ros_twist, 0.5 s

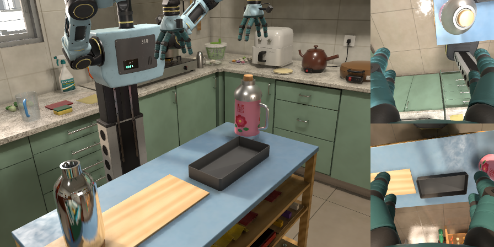R 351 17 414, 0 0 -100, 0 100 0, 112, tips 19 -66 131, 19 66 131, -19 66 131, -19 -66 131. L 381 438 427, 0 0 -100, 0 -100 0, 112, tips 19 66 131, 19 -66 131, -19 -66 131, -19 66 131. Base. Camera 1311 -730 627, -72 59 -38, 65 76 -5

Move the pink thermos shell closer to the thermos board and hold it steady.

right_twist: {linear: {x: -0.003, y: -0.001, z: 0.001}, angular: {x: 0.00, y: 0.00, z: 0.00}}
right_gripper: {position: 0.112}
right_thumb: {thumb_x: 0.000, thumb_y: 0.000, thumb_z: 0.000}
right_index: {index_x: 0.000, index_y: 0.000, index_z: 0.000}
right_middle: {middle_x: 0.000, middle_y: 0.000, middle_z: 0.000}
right_ring: {ring_x: 0.000, ring_y: 0.000, ring_z: 0.000}
left_twist: {linear: {x: -0.002, y: -0.001, z: 0.001}, angular: {x: 0.00, y: 0.00, z: 0.00}}
left_gripper: {position: 0.112}
left_thumb: {thumb_x: 0.000, thumb_y: 0.000, thumb_z: 0.000}
left_index: {index_x: 0.000, index_y: 0.000, index_z: 0.000}
left_middle: {middle_x: 0.000, middle_y: 0.000, middle_z: 0.000}
left_ring: {ring_x: 0.000, ring_y: 0.000, ring_z: 0.000}
cmd_vel: {linear: {x: -0.043, y: -0.082}, angular: {z: 0.498}}
